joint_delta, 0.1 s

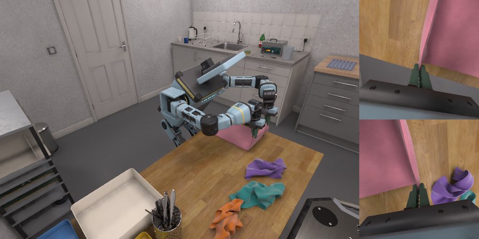R joints 124 13 -82 86 80 -96 -18, 566 -20 868, 16 0 -99, 99 0 16, 4. L joints 126 37 -84 100 85 -92 -28, 563 171 868, 15 0 -99, -99 0 -15, 4. Torso joints 291. Base. Camera 941 -1040 1651, -60 58 -54, 71 70 -4

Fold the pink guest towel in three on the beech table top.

R503519505586493488564496 L506535505593490500557496 T501 B500500500
